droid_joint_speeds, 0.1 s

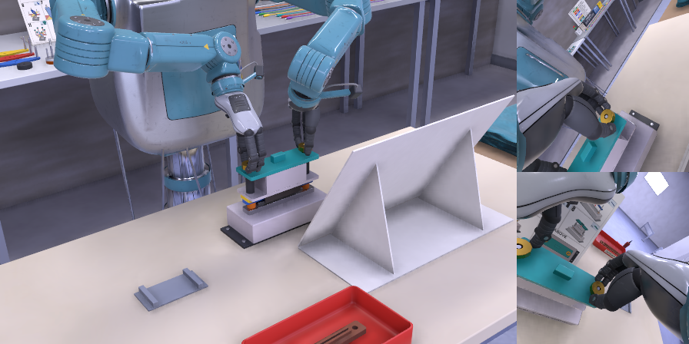R joints 95 23 -106 122 48 -92 116, 421 -71 161, 0 0 -100, 98 -21 0, 26, tips 15 24 125, 25 65 125, 7 65 125. L joints 93 5 -104 66 117 -107 -142, 418 71 160, 0 0 -100, 92 -40 0, 26, tips 14 -24 124, 24 -65 126, 6 -65 126. Torso joints 380. Base. Camera 1405 -694 713, -75 49 -44, 56 83 -3

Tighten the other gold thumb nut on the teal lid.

[0.01, 0.02, 0.00, 0.02, -0.01, 0.02, -0.03, 0.69, 0.000, -0.016, 0.000, 0.003, 0.023, 0.001, 0.002, 0.015, 0.000, 0.00, -0.01, 0.00, -0.01, 0.01, 0.00, 0.02, 0.68, -0.001, 0.016, 0.000, 0.001, -0.015, 0.000, 0.000, -0.018, 0.001, 0.000, 0.000, 0.000, 0.00]
